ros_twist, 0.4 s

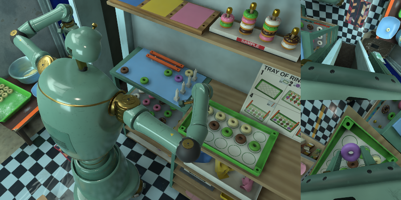R 339 -470 89, 0 0 -100, 67 74 0, 53. L 406 420 169, 0 0 -100, 1 100 0, 110. Base. Camera -356 -700 1105, 51 38 -77, 56 -83 -3

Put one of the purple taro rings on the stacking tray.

right_twist: {linear: {x: -0.002, y: -0.005, z: -0.143}, angular: {x: 0.00, y: 0.00, z: 0.00}}
right_gripper: {position: 0.048}
left_twist: {linear: {x: 0.000, y: 0.000, z: 0.000}, angular: {x: 0.00, y: 0.00, z: 0.00}}
left_gripper: {position: 0.110}
cmd_vel: {linear: {x: 0.000, y: 0.000}, angular: {z: 0.000}}
